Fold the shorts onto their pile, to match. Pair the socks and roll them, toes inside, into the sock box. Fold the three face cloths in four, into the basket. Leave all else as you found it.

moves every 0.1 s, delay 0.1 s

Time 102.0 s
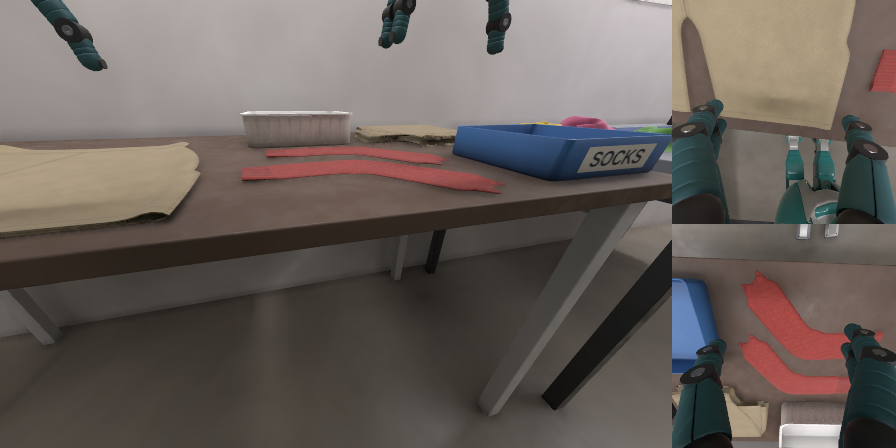C528 R534479333500600500405500469126t500425646i512574647m488574647e603434307 L423485313501600500595499531126t500575645i512426647m488426647e379439253 E481528

hold
R500497500 L500497500
R500491500e500499502 L500491500e500500501
R500483500501500500500e500495502 L500483500501500500500e501496502
R500477500e499489501 L500476500e502490501
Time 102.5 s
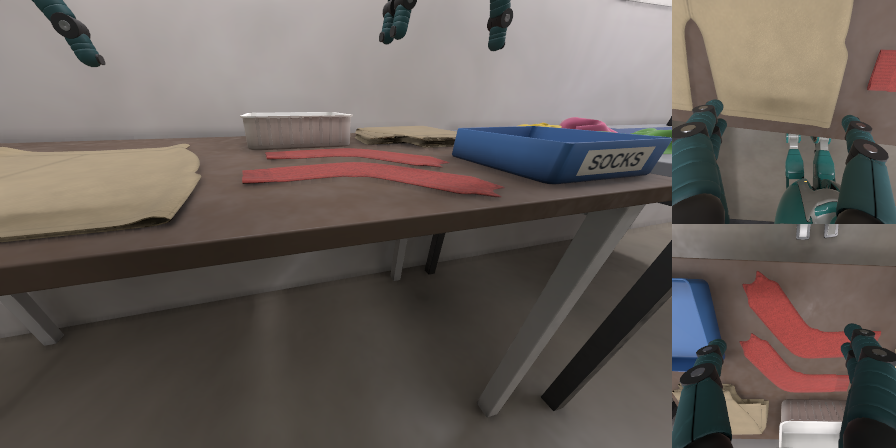C528 R534478333500600501405500469126t500425646i512574647m488574647e603436307 L424484312501600501595499531126t500575645i512426647m488426647e379442253 E481528

R500474499501500500500e498487501 L500473499501500501500e503487501
R500473499e499483499 L500473499e504483500
R500477500e499481498 L500477500e504481498
R500477500500500500500e499480497 L500477500e505479497
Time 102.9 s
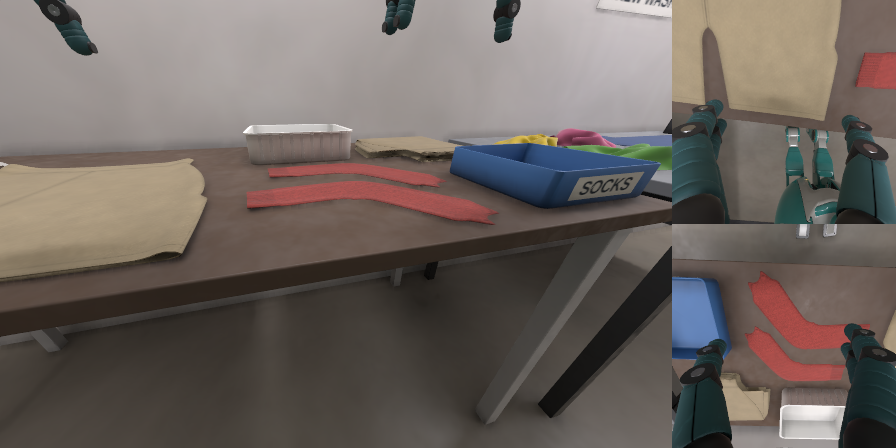C528 R535477331500600502405501469126t500425646i512574647m488574647e603439305 L424483311500600502595500531126t500575645i512426647m488426647e381445251 E481528

R500477499e500478495 L501476500501500500500e505477496
R501480499501500500500e500480494 L501480500e505480495
R500478499e499480494 L500479499e506479495
R500478500e499478493 L500478500e507477494
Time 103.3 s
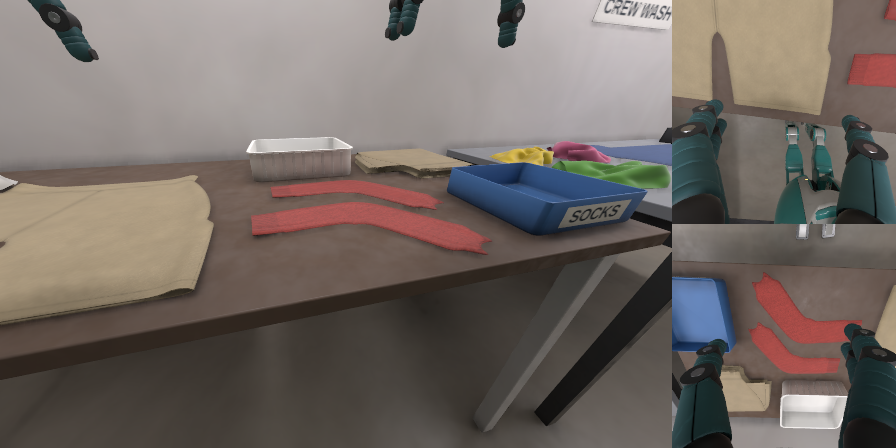C528 R535478329500600503405501469126t500425646i512574647m488574647e603441302 L424484309500600503595499531126t500575645i512426647m488426647e384447248 E481528

R500482500e498481493 L500482500e508480494
R500484500e498483493 L500484500e510481493
R499485501499500500500e496483491 L500486501e512481492
R500494502e495487491 L500495501499500500500e513486493
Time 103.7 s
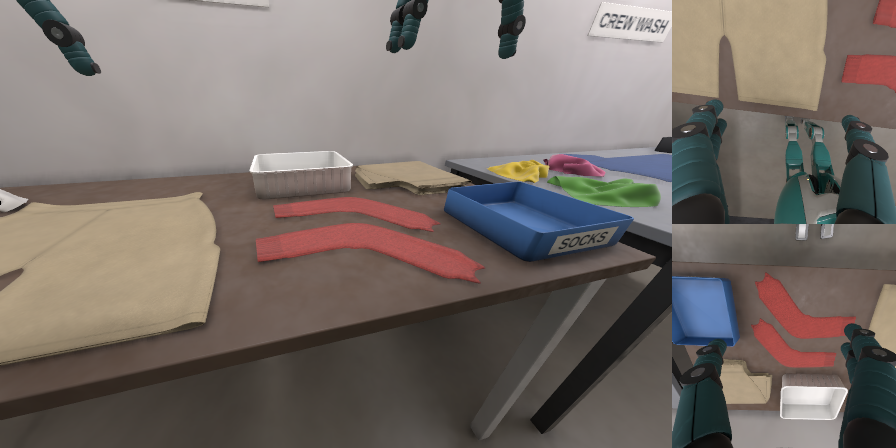C528 R535483328500600502405501469126t500425646i512574647m488574647e601445298 L425489309500600503595499531126t500575645i512426647m488426647e389450244 E481528

R500503502498500500500e496498496 L499504501498500499500e509497498
R499506502 L499507501498500499500
hold
R500496500501500500500
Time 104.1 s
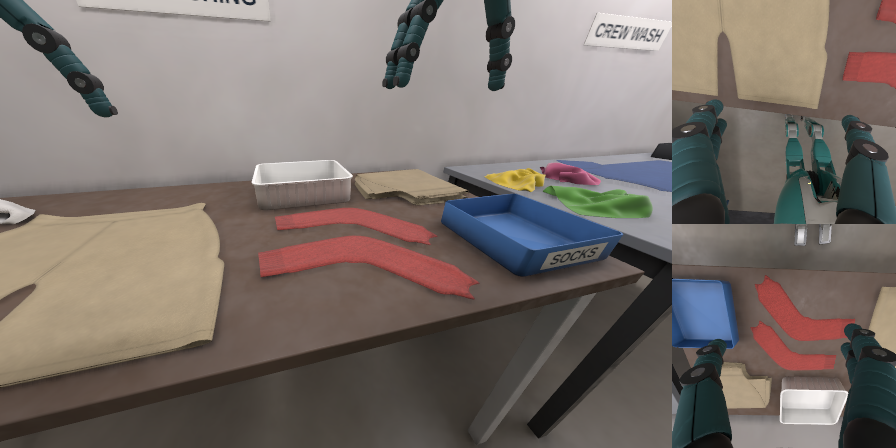C528 R535489329500600499405500469126t500425646i512574647m488574647e600450297 L425496309501600500595499531126t500575645i512426647m488426647e391454244 E481528

hold
R500498499
E513500
E538500
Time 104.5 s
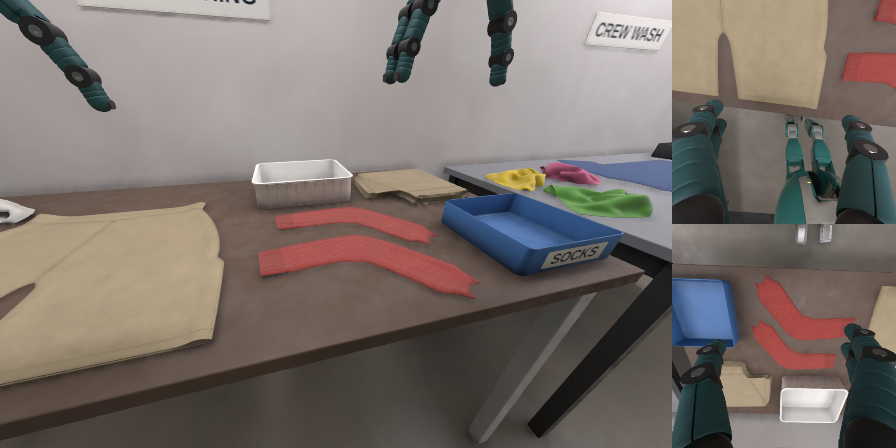C528 R536489329500600500405500470126t500425646i512574647m488574647e601449296 L426495309501600500595499530126t500575645i512426647m488426647e391454245 E482528

E573500
E604500
E628500
E638499
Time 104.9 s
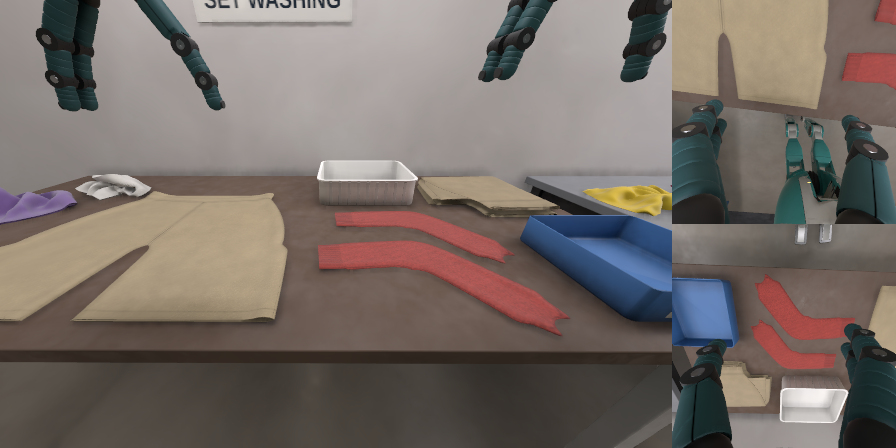C528 R571488308500600500400500508126t500425646i512574647m488574647e619449253 L461494331501600500600499493126t500575645i512426647m488426647e405454284 E503528

E635499
E616499
E585500
E549500
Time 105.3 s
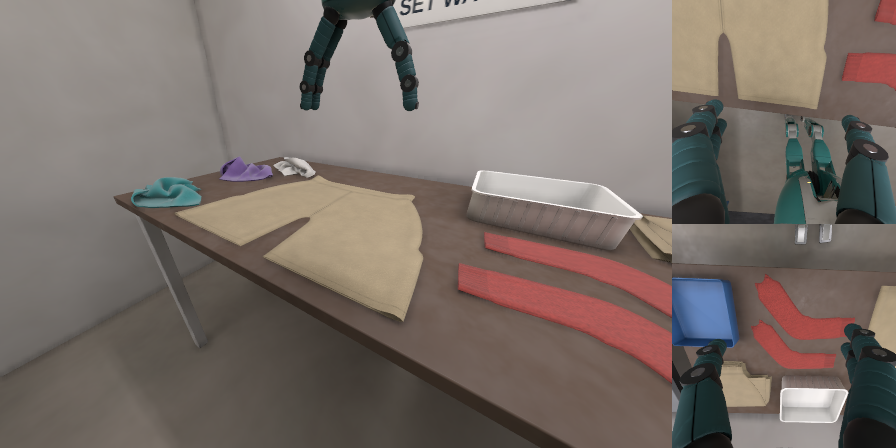C527 R602488262500600500417500557126t500425646i512574647m488574647e616449190 L519495337501600500583499444126t500575645i512426647m488426647e447454324 E533528

hold
hold
hold
hold
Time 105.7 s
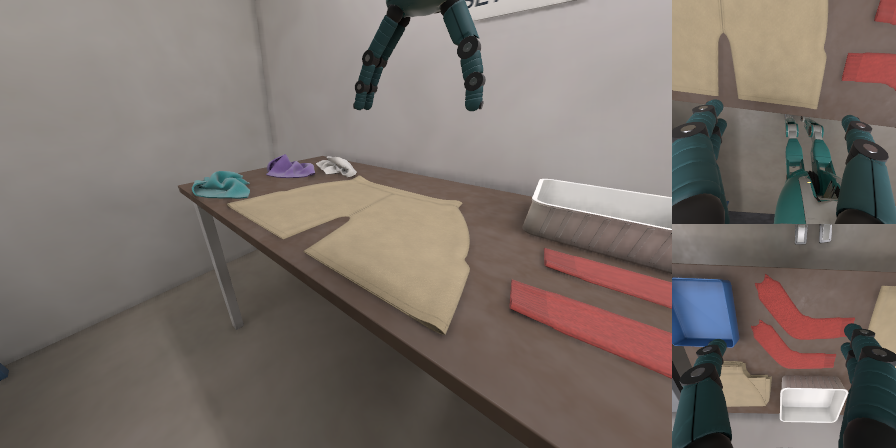C527 R605488253500600500422500563126t500425646i512574647m488574647e613449181 L527494335501600500578499438126t500575645i512426647m488426647e454454327 E538528

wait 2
E497500
E482500
E456500
E425500
E394500
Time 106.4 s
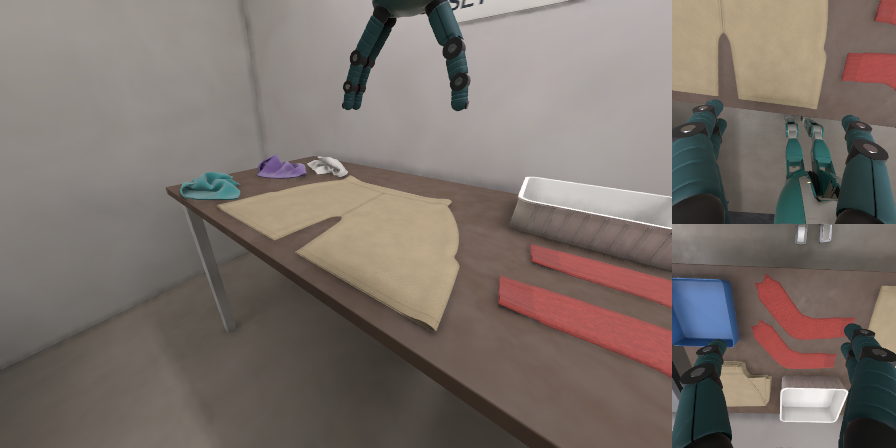C527 R601488264500600500416500554126t500425646i512574647m488574647e617449193 L516494337501600500584499446126t500575645i512426647m488426647e444454322 E532528

E369500
E352500
E343500
E344500
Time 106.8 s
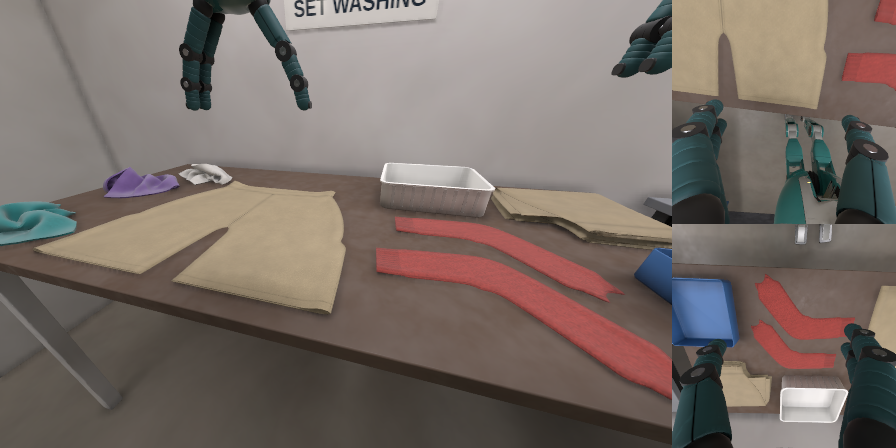C527 R566488312500600500400500502126t500425646i512574647m488574647e617449260 L455494329501600500600499499126t500575645i512426647m488426647e402454278 E500528

E354500
E374500
E402500
E435500
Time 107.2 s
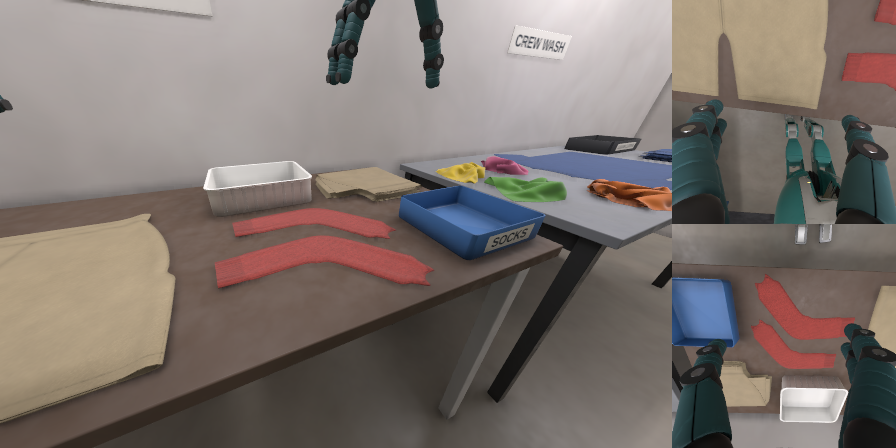C527 R505488335500600500417500444126t500425646i512574647m488574647e577449322 L405494284501600501582499557126t500575645i512426647m488426647e391454212 E465528

hold
hold
hold
hold
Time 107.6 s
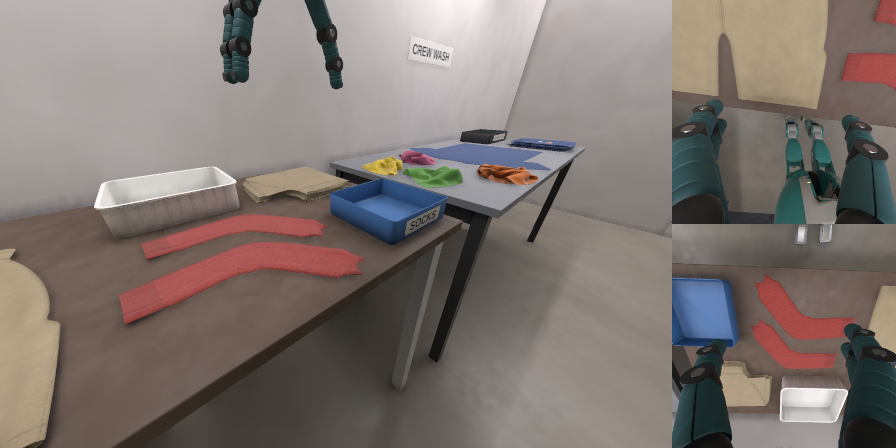C527 R487488334500600500428500431126t500425646i512574647m488574647e560449333 L397494268500600501572499570126t500575645i512426647m488426647e395454194 E455528

hold
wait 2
E508500
E531500
E565500
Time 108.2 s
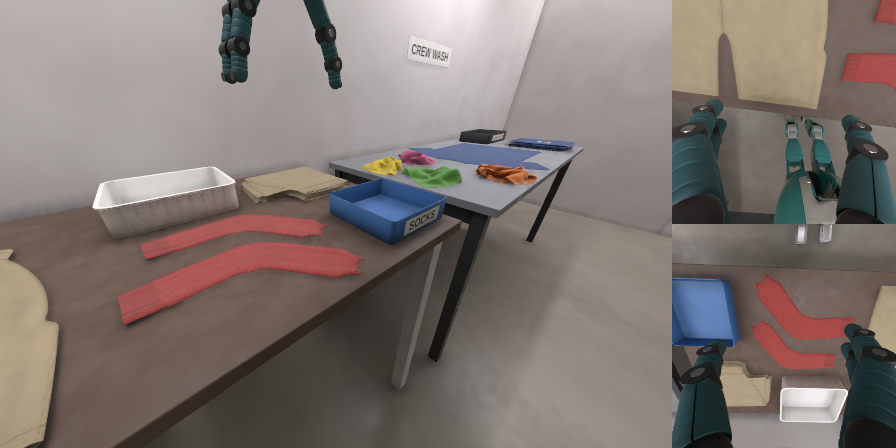C527 R491488334500600500426500433126t500425646i512574647m488574647e564449331 L398494271500600501574499567126t500575645i512426647m488426647e394454198 E457528

E598500
E619500
E625500
E612500
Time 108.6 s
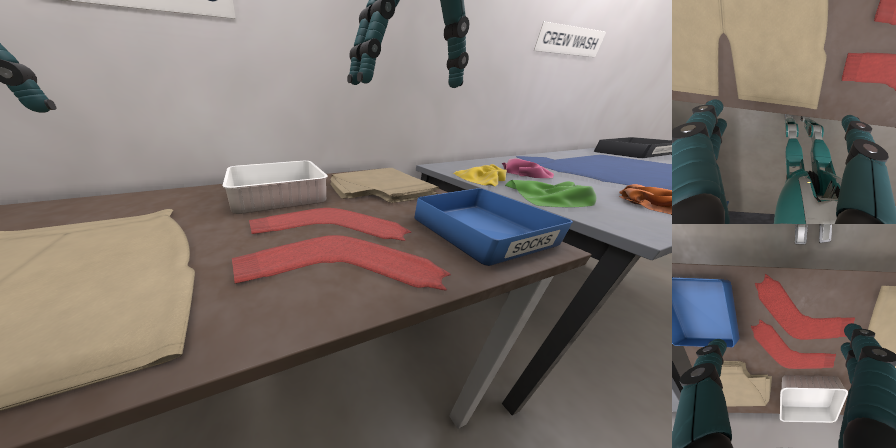C527 R539488328500600500404500473126t500425646i512574647m488574647e603449293 L428494312501600501596499528126t500575645i512426647m488426647e392454248 E483528

E583500
hold
hold
hold
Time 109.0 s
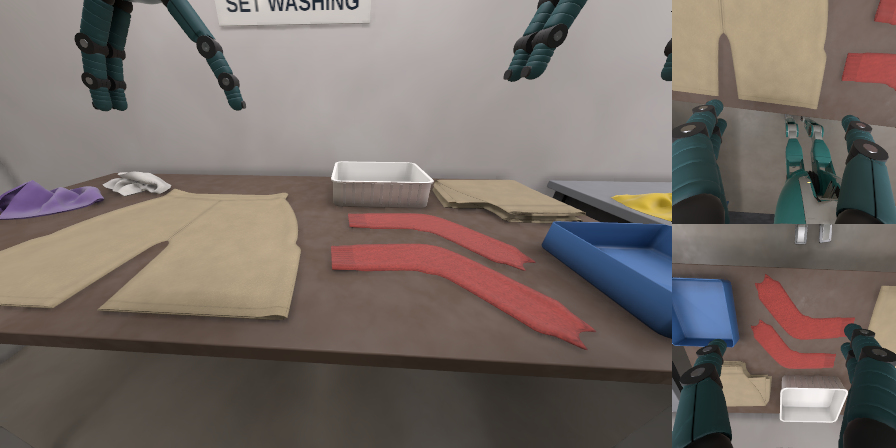C527 R566488313500600500400500501126t500425646i512574647m488574647e617449261 L454494328501600500600499500126t500575645i512426647m488426647e402454277 E499528

hold
hold
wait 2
B500500502
B501499508
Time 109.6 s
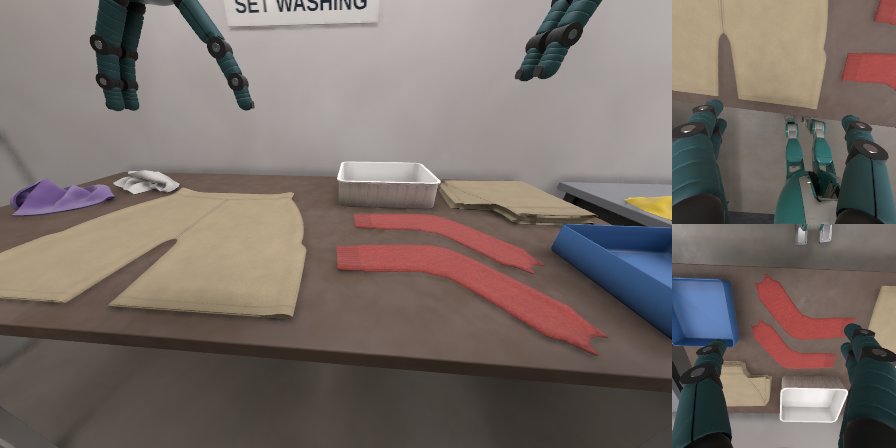C527 R566488312500600500400500501126t500425646i512574647m488574647e617449261 L455494329501600500600499499126t500575645i512426647m488426647e402454278 E500528

B504497518
B506495529
B508494539
B509492548
